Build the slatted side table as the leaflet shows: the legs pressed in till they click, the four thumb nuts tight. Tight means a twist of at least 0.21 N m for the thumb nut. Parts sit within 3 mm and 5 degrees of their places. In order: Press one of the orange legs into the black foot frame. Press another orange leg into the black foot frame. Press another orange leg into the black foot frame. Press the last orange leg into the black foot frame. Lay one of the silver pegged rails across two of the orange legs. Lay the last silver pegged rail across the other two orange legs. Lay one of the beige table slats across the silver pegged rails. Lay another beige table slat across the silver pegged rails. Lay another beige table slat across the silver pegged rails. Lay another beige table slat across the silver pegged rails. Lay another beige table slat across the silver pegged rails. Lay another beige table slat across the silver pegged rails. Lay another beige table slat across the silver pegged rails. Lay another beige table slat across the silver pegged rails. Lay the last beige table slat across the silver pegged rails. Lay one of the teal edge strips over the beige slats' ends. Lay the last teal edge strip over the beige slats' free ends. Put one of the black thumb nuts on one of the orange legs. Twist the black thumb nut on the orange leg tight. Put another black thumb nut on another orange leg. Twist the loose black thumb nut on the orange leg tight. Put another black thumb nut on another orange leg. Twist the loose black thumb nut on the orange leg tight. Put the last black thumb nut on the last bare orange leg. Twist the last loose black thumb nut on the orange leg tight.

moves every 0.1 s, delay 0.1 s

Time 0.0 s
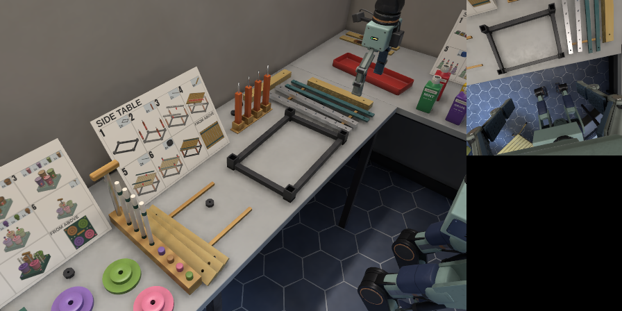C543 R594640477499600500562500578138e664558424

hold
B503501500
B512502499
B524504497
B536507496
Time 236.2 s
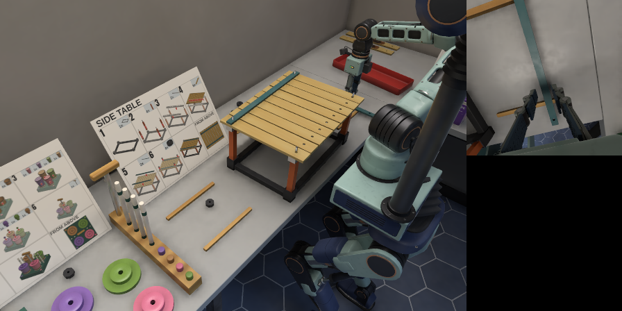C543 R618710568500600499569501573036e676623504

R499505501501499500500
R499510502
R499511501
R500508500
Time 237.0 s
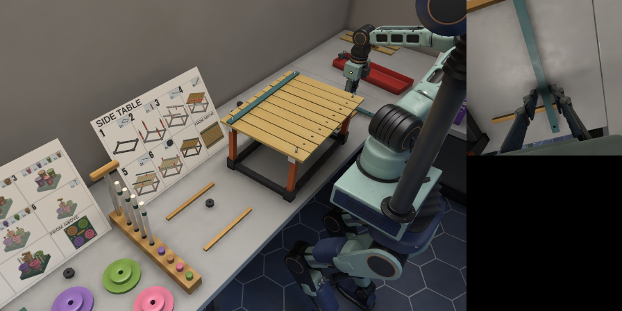C543 R618716568500600500568500573036e676625505

hold
R500500500500500500464
hold
hold
hold
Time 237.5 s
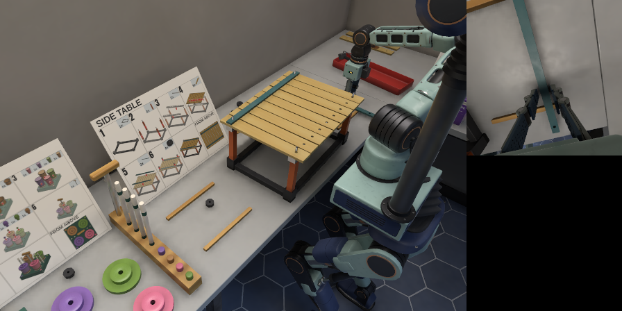C543 R618716568500600500568500573026e676625505

hold
hold
hold
hold
R500491500
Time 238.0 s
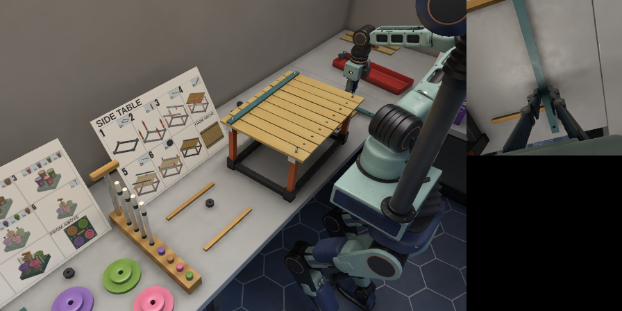C543 R618716568500600500568500573019e676625505

R500480500e499493496
R500467501e498489494
R501459501e496484492
R500453499500499500500e494481491
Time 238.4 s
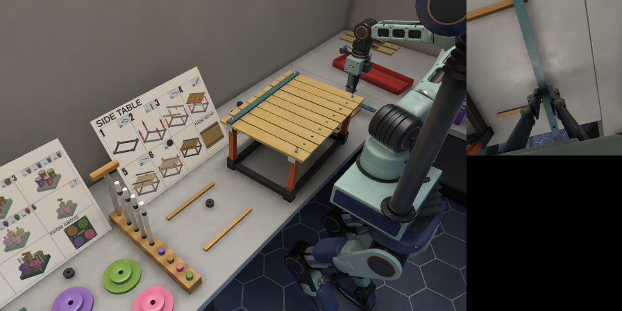C543 R618707568500600500568500573019e676621503

R499449498500498500500e493480490
R498449495500497499500e493481491
R496449492499495499500e493482490
R494451487499492500500e494483489
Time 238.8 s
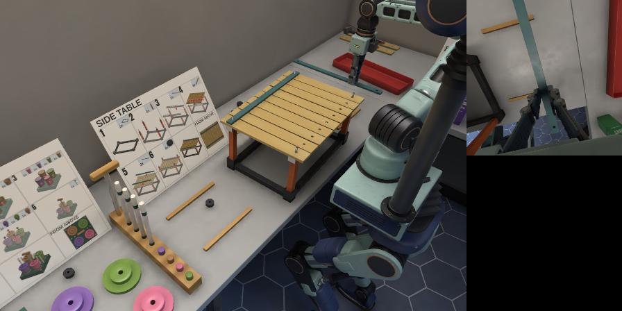C543 R617686567500600501566499575019e673613498

R491455481499489500500e496485487
R487464472500483500500e500489486
R483472464500478500500e504493485
R481481458499475500500e507498488
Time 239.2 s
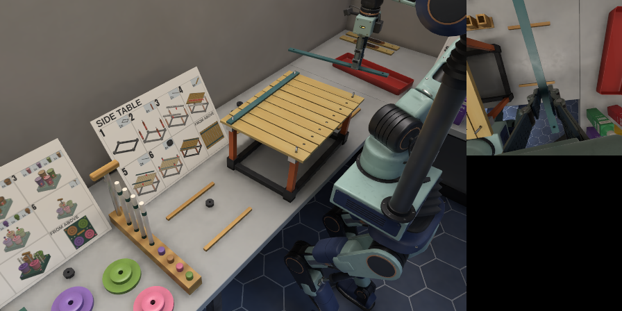C543 R613666559500600501551499586019e672606493

R480487455499472501500
R479492453498471501500
R479495453498471500500
R478497453499471500500e502497491
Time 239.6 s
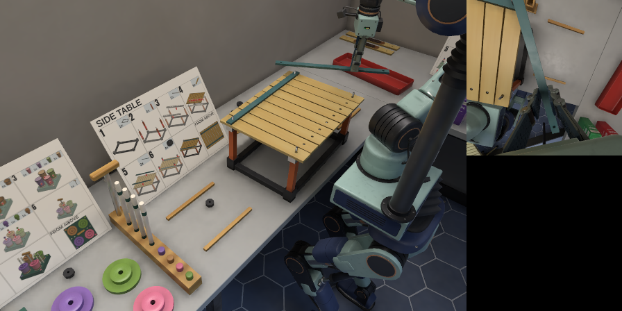C543 R605660540500600501513499599019e675606487

R478498453499471501500e501497492
R478499452498471501500
R478500452498470501500
R478500453499471501500
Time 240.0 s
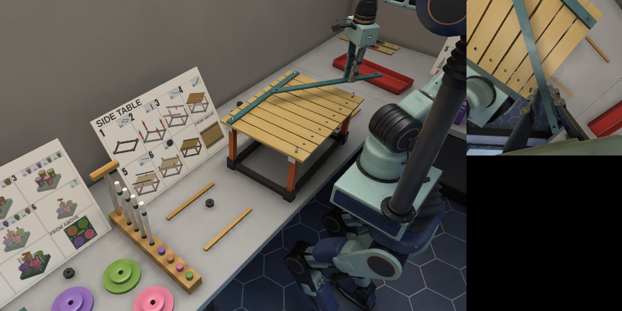C543 R595658519500600500469500595019e676606486

R479501454499472501500
R481502459498475500500
R485503468498480500500
R489505478498486501500
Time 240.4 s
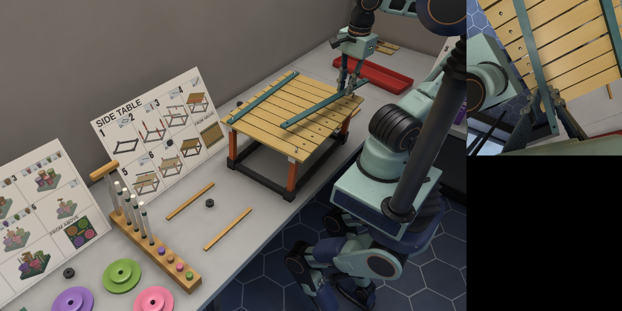C543 R586658498500600500431500572019e672607494

R493506486498491501500
R496506492499495501500
R498504496e500500499
R499502499
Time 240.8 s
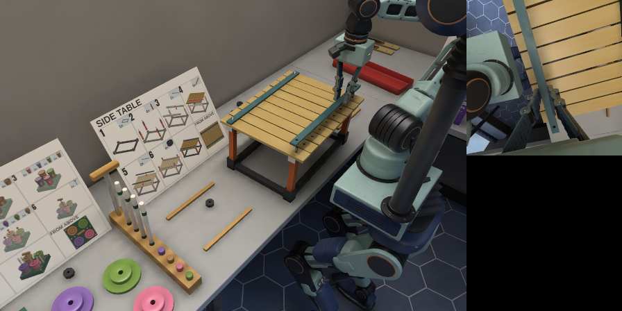C543 R584660492500600499423500564019e670608496

hold
hold
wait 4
R500501500
R501503499500499500500
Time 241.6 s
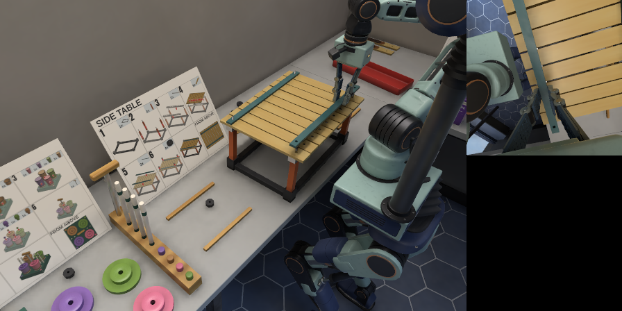C543 R583661492499600499423500564019e671608496

R501505499
R500505500
R500505500
R500505500
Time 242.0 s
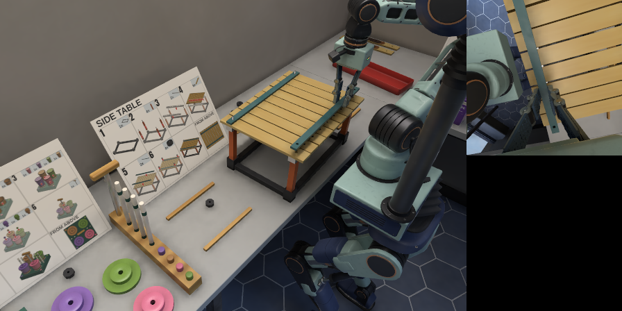C543 R584663492499600499422500563019e671609496

R501505500
R500505500
R500505500
R500504500
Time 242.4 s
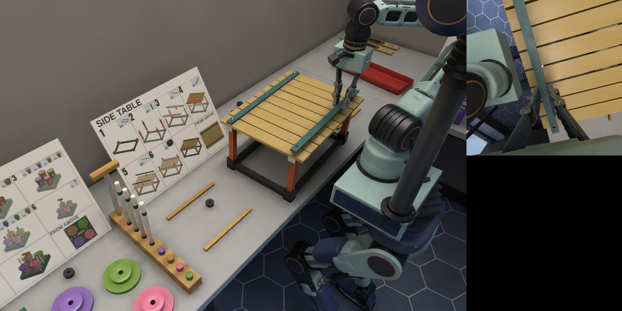C543 R584665492499600499422500563019e671609497

R500504500
R500505500
R500505500
R500505500
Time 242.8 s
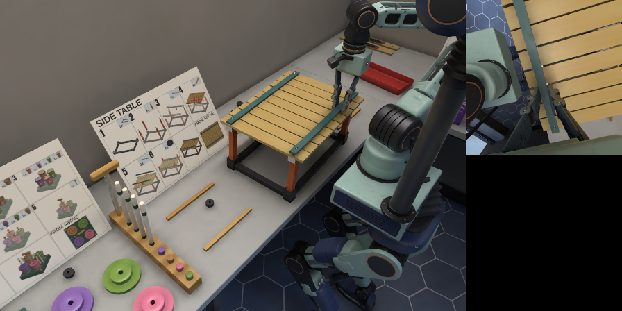C543 R584667492499600499422500563019e671610497

R500504500
R500500500
hold
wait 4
R500500500500500500515
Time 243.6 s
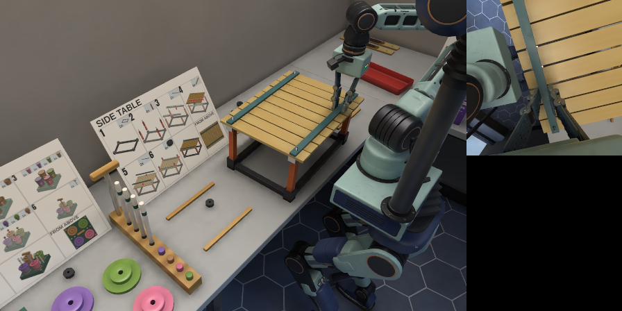C543 R584668492499600499422500563019e672610497

R500500500500500500513
hold
hold
hold
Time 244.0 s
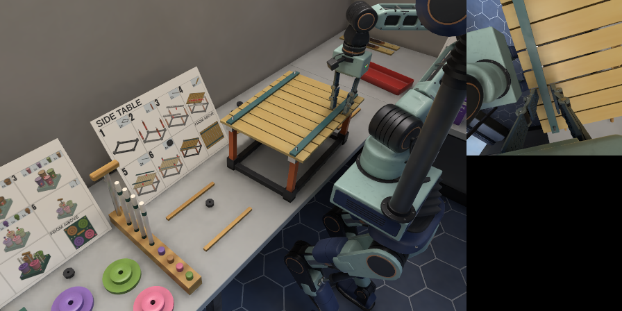C543 R584668492499600499422500563032e672610497

R500495500
R499488501
R493486507500503500500
R485487516500507500510
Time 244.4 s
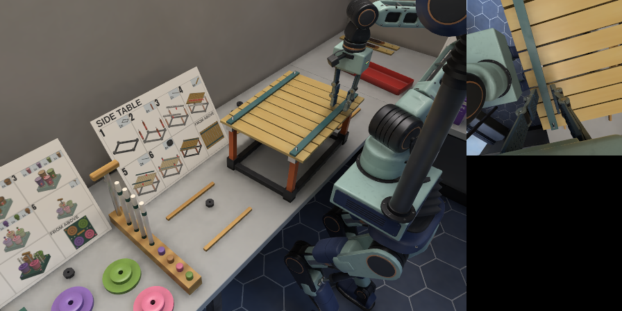C543 R583665492499600499423500563032e671610497

R475491526499512500500
R467496533500515500500
R463499538500517501500
R462500539500518501500e463476503
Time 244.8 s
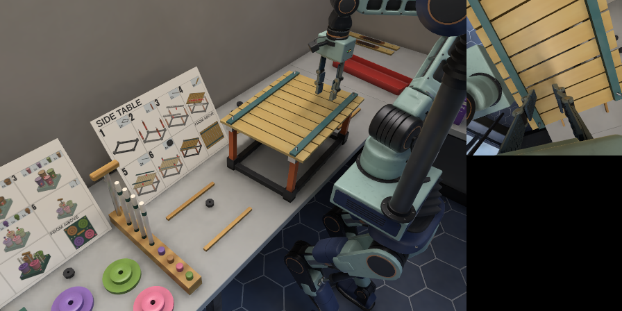C543 R571662504499600498436501577042e662601498

R462500540501518501500
R461500539502517501500
R461500540501518502500
R462501540501518502500
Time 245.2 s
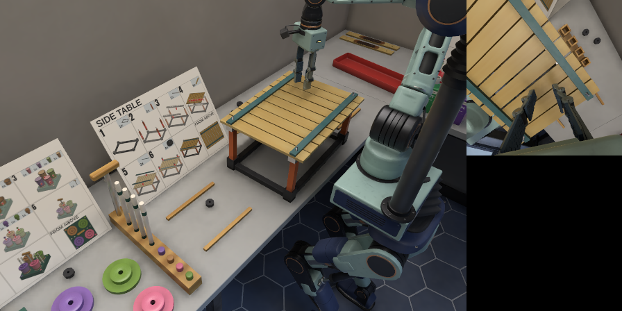C543 R555662522499600498459501591042e643592501

R461502540501518502500e459500517
R461504539502518501500e460506520
R461507540502518501500e460510522
R462509539501517502500e462514522
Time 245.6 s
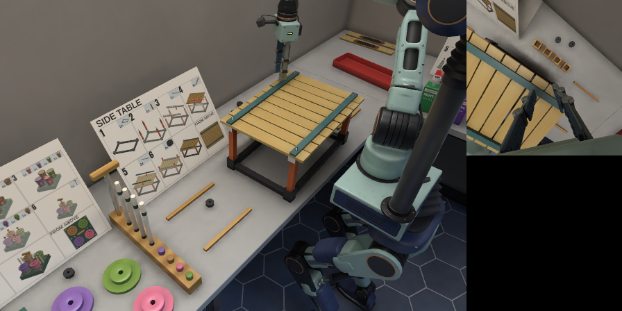C543 R536663541498600499488501599042e620593511

R462512539501517502500e461518522
R463516538501517501500e461522520
R464522536501517501500e462525519
R467529534502515502500e465526517
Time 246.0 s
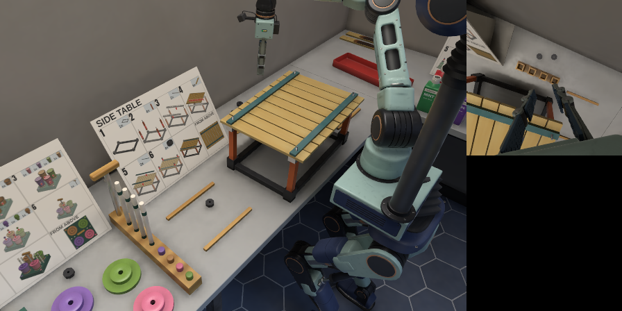C543 R520670557497600499514501599042e602603520

R472536529502513502500e471526515
R476543525501511501500e475527514
R480549520501509501500e481527514
R486551513501506501500e488525512
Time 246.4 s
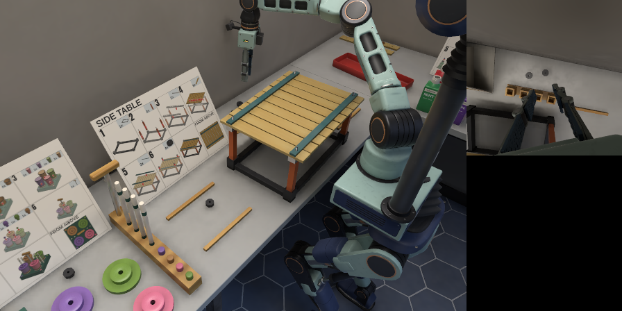C543 R510685568496600501529501596042e592612525

R491549508501504501500e493522510
R494545505501503501500e496518509
R497534502e499513507
R499524500
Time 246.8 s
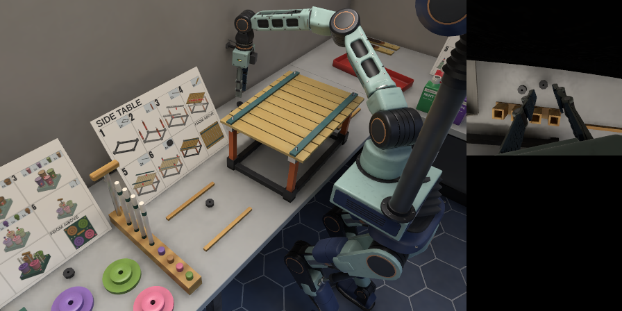C543 R506705571496600502535500594042e587622529

R500515500
R500508500
R501504500
hold
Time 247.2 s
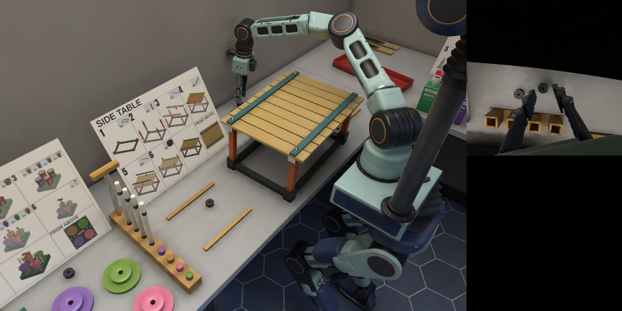C543 R506711571495600502535500594042e587625531

R500500500
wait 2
R500501500500501500500
R499503499500504500500
R498506498500508500500
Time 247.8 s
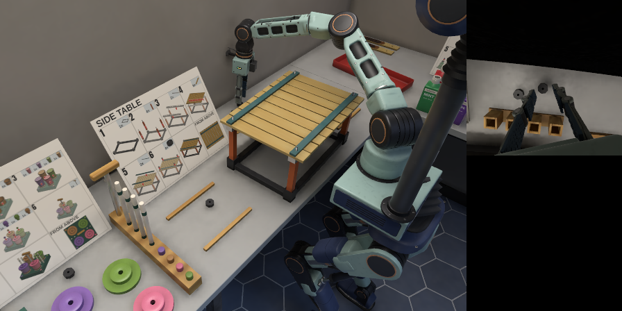C543 R506711571495600502536500593042e588625531

R498508498500511500500
R499510499499511500500
R499509500
R499508500500502500500
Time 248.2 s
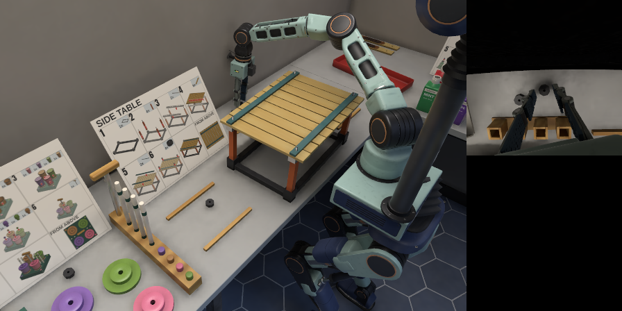C543 R506715571496600502549500587042e586626531

R500506500
R500504500
hold
hold
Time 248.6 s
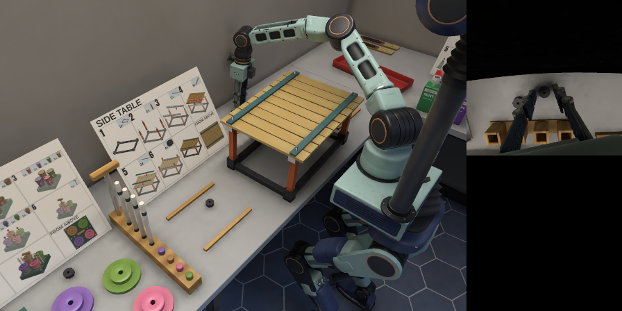C543 R506717571496600502550500587042e586627531

R500500500500500500460
R500500500500500500460
R500500500500500500460
R500500500500500500467
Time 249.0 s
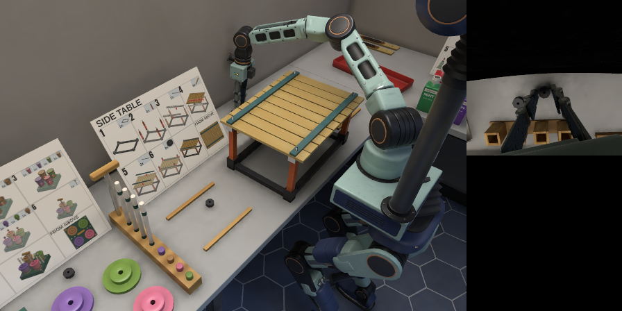C543 R506717571496600502550500587027e586627531

hold
hold
hold
hold
R500490499500499500500
